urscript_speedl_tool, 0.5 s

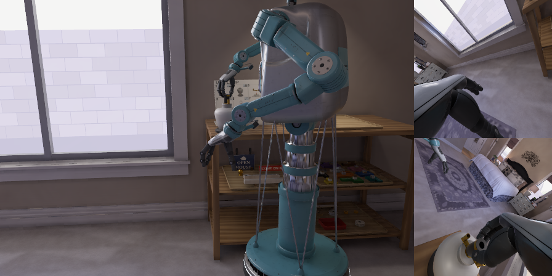R 104 156 1735, 0 100 1, -86 1 -51, 22, tips 15 28 124, 24 63 125, 6 65 125. L 39 350 1110, 0 100 0, 84 0 -54, 96, tips 15 12 123, 21 -106 124, 4 -106 125. Base. Camera 1097, 0 22 98, 100 2 0

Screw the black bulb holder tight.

speedl(in_tool([0.002, 0.002, 0.000, 0.00, 0.00, 1.12]), a=5) # right
rq_move(237) # right
set_thumb([0.000, 0.000, 0.000]) # right
set_index([0.000, 0.000, 0.000]) # right
set_middle([0.000, 0.000, 0.000]) # right
speedl(in_tool([0.000, 0.000, 0.000, 0.00, 0.00, 0.00]), a=5) # left
rq_move(0) # left
set_thumb([0.000, 0.000, 0.000]) # left
set_index([0.000, 0.000, 0.000]) # left
set_middle([0.000, 0.000, 0.000]) # left
set_base([0.000, 0.000, 0.000])
